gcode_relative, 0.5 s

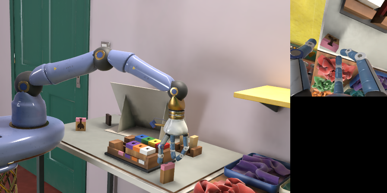R 336 -565 104, -2 -5 -100, 99 -17 -1, 49, tips 0 -71 147, 11 7 147, -11 7 147. Base. Camera -636 -1270 574, 73 65 -20, 67 -74 6

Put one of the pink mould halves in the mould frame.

G91 G1 X-3.8 Y0.0 Z-23.1 A0.1 B0.1 C-0.9 S49.3
